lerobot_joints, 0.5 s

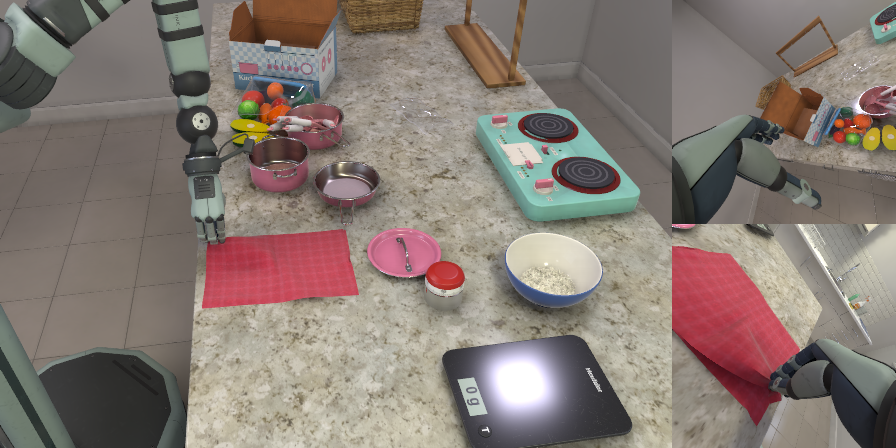R joints 125 15 -23 133 23 -3 108, 216 -444 40, 1 2 -100, -69 -72 -3, 0, tips 11 33 105, 16 42 105, 4 40 106, -10 38 102. L joints 157 -12 62 70 67 -39 -8, 473 -75 445, 0 0 -100, -100 0 0, 81, tips 13 10 103, 18 -89 104, 3 -89 105, -11 -90 102. Torso joints 837. Camera -316 -1137 741, 61 49 -63, 61 -79 -3
{"right_j1.pos": 124.8, "right_j2.pos": 15.2, "right_j3.pos": -23.1, "right_j4.pos": 132.6, "right_j5.pos": 23.0, "right_j6.pos": -2.9, "right_j7.pos": 108.4, "right_grip.pos": 0, "right_thumb_x.pos": 11.4, "right_thumb_y.pos": 33.4, "right_thumb_z.pos": 105.2, "right_index_x.pos": 16.4, "right_index_y.pos": 41.9, "right_index_z.pos": 105.3, "right_middle_x.pos": 3.6, "right_middle_y.pos": 40.3, "right_middle_z.pos": 106.0, "right_ring_x.pos": -10.4, "right_ring_y.pos": 38.4, "right_ring_z.pos": 102.4, "left_j1.pos": 157.4, "left_j2.pos": -12.1, "left_j3.pos": 62.0, "left_j4.pos": 69.8, "left_j5.pos": 67.4, "left_j6.pos": -39.4, "left_j7.pos": -7.6, "left_grip.pos": 100, "left_thumb_x.pos": 12.6, "left_thumb_y.pos": 10.3, "left_thumb_z.pos": 103.3, "left_index_x.pos": 17.8, "left_index_y.pos": -89.0, "left_index_z.pos": 104.3, "left_middle_x.pos": 3.4, "left_middle_y.pos": -89.5, "left_middle_z.pos": 105.3, "left_ring_x.pos": -10.6, "left_ring_y.pos": -90.1, "left_ring_z.pos": 102.1, "t1.pos": 837.2}

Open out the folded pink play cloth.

{"right_j1.pos": 125.3, "right_j2.pos": 15.1, "right_j3.pos": -23.3, "right_j4.pos": 132.9, "right_j5.pos": 23.0, "right_j6.pos": -3.1, "right_j7.pos": 108.1, "right_grip.pos": 0, "right_thumb_x.pos": 13.9, "right_thumb_y.pos": 47.8, "right_thumb_z.pos": 100.4, "right_index_x.pos": 16.3, "right_index_y.pos": 32.6, "right_index_z.pos": 101.4, "right_middle_x.pos": 3.9, "right_middle_y.pos": 35.6, "right_middle_z.pos": 103.7, "right_ring_x.pos": -10.4, "right_ring_y.pos": 39.0, "right_ring_z.pos": 102.3, "left_j1.pos": 157.4, "left_j2.pos": -12.1, "left_j3.pos": 62.0, "left_j4.pos": 69.8, "left_j5.pos": 67.4, "left_j6.pos": -39.4, "left_j7.pos": -7.6, "left_grip.pos": 100, "left_thumb_x.pos": 12.6, "left_thumb_y.pos": 10.3, "left_thumb_z.pos": 103.3, "left_index_x.pos": 17.8, "left_index_y.pos": -89.0, "left_index_z.pos": 104.3, "left_middle_x.pos": 3.4, "left_middle_y.pos": -89.5, "left_middle_z.pos": 105.3, "left_ring_x.pos": -10.6, "left_ring_y.pos": -90.1, "left_ring_z.pos": 102.1, "t1.pos": 837.3}
